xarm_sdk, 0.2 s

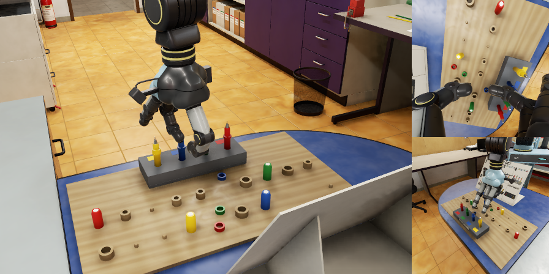R 643 -203 156, 0 -3 -100, 89 -45 1, 30, tips 0 -28 158, 30 125 157, 0 26 160, -30 124 157. Camera 254 378 566, 44 -75 -49, -87 -49 -3
arm.set_servo_cartesian([643.4, -203.4, 155.7, 179.4, 1.4, 63.2])
arm.set_gripper_position(169)
arm.move_thumb(0.0, -28.1, 157.6)
arm.move_index(30.3, 125.1, 156.5)
arm.move_middle(0.0, 25.6, 160.0)
arm.move_ring(-30.3, 124.4, 157.0)

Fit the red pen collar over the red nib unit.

arm.set_servo_cartesian([602.6, -185.8, 155.3, 179.1, 1.7, 67.7])
arm.set_gripper_position(172)
arm.move_thumb(0.0, -28.8, 157.7)
arm.move_index(30.3, 125.3, 156.6)
arm.move_middle(0.0, 25.9, 160.0)
arm.move_ring(-30.3, 123.6, 157.6)
